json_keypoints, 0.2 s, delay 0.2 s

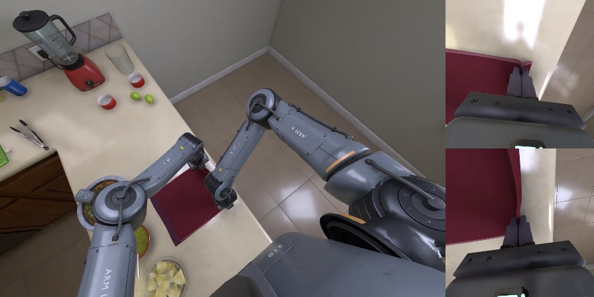R 240 -70 14, 0 0 -100, -2 -100 0, 7. L 454 -69 15, 0 0 -100, -2 -100 0, 5. Base. Camera 205 -33 839, 29 -21 -93, -59 -81 0
{"right": {"points": [240.4, -70.7, 134.4, 240.6, -57.0, 14.4, 240.1, -83.6, 14.3]}, "left": {"points": [454.2, -68.6, 134.8, 453.9, -81.8, 14.8, 454.5, -56.4, 14.7]}, "base": [0.0, 0.0, 0.000]}

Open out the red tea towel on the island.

{"right": {"points": [239.6, -70.7, 139.0, 240.2, -58.3, 19.0, 239.8, -83.3, 19.0]}, "left": {"points": [454.1, -67.2, 139.2, 453.8, -77.7, 19.3, 454.3, -57.7, 19.2]}, "base": [0.1, 0.0, 0.000]}
